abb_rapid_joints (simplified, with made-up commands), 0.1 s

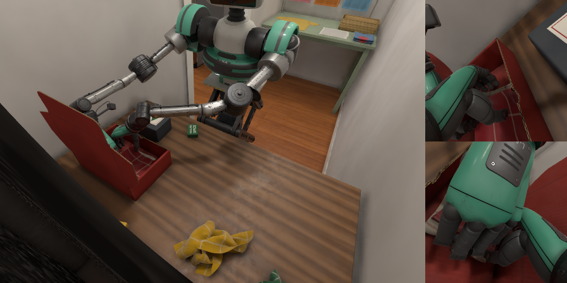R joints 64 22 -36 46 76 -77 -80, 645 -192 55, 14 -2 -99, 14 99 0, 52, tips 15 13 124, 21 80 125, 4 80 125, -12 81 122, -27 83 109. L joints 73 -7 -73 48 74 -53 -37, 557 -189 57, 14 2 -99, -14 99 -1, 53, tips 15 -13 124, 21 -80 125, 4 -81 125, -12 -81 121, -27 -83 109. Torso joints 260. Base. Camera 913 394 694, -63 -34 -70, -51 86 4
T_ROB_R: MoveAbsJ [64.1,22.4,-36.4,46.0,75.8,-77.3,-79.9], v10, fine, tool0;
T_ROB_R: g_MoveTo 52.0;
T_ROB_R: Set_thumb [14.9,13.3,124.4];
T_ROB_R: Set_index [21.2,80.3,125.3];
T_ROB_R: Set_middle [3.6,80.1,125.2];
T_ROB_R: Set_ring [-12.3,80.9,121.5];
T_ROB_R: Set_little [-27.4,82.7,109.0];
T_ROB_L: MoveAbsJ [73.0,-7.1,-73.0,48.3,74.3,-52.9,-37.2], v10, fine, tool0;
T_ROB_L: g_MoveTo 52.5;
T_ROB_L: Set_thumb [15.2,-12.9,124.1];
T_ROB_L: Set_index [21.1,-80.4,125.4];
T_ROB_L: Set_middle [4.3,-80.5,125.4];
T_ROB_L: Set_ring [-12.4,-80.7,121.4];
T_ROB_L: Set_little [-27.4,-82.5,108.9];
Set_torso [259.9];
Set_base [0.0,0.0,0.0];

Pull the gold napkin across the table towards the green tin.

T_ROB_R: MoveAbsJ [65.1,23.5,-36.2,49.0,75.9,-79.4,-77.2], v150, fine, tool0;
T_ROB_R: g_MoveTo 52.3;
T_ROB_R: Set_thumb [14.9,13.4,124.1];
T_ROB_R: Set_index [21.1,80.4,125.1];
T_ROB_R: Set_middle [3.6,80.2,125.1];
T_ROB_R: Set_ring [-12.8,80.9,122.0];
T_ROB_R: Set_little [-27.8,82.4,109.6];
T_ROB_L: MoveAbsJ [77.5,-5.0,-77.5,51.4,79.5,-52.8,-34.3], v200, fine, tool0;
T_ROB_L: g_MoveTo 52.4;
T_ROB_L: Set_thumb [15.2,-13.2,124.0];
T_ROB_L: Set_index [21.0,-80.4,125.4];
T_ROB_L: Set_middle [4.4,-80.8,125.4];
T_ROB_L: Set_ring [-12.4,-81.0,121.1];
T_ROB_L: Set_little [-27.7,-82.5,109.1];
Set_torso [259.0];
Set_base [0.1,-0.2,0.0];
